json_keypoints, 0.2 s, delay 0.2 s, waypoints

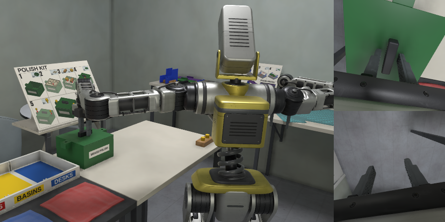R 271 -287 163, 0 0 -100, 42 91 0, 60. L 205 603 123, 0 0 -100, -58 -81 0, 34. Base. Camera -1132 303 610, 96 -4 -27, -3 -100 4
{"right": {"points": [271.2, -287.5, 282.7, 254.4, -323.1, 162.6, 288.2, -251.0, 162.9]}, "left": {"points": [204.6, 602.2, 243.0, 189.4, 580.9, 122.9, 220.5, 624.4, 123.2]}, "base": [0.0, 0.0, 0.000]}

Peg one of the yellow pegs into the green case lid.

{"right": {"points": [271.1, -287.0, 282.6, 254.2, -322.6, 162.5, 288.3, -250.7, 162.7]}, "left": {"points": [204.1, 602.4, 253.0, 188.3, 579.2, 132.9, 221.6, 626.1, 133.2]}}
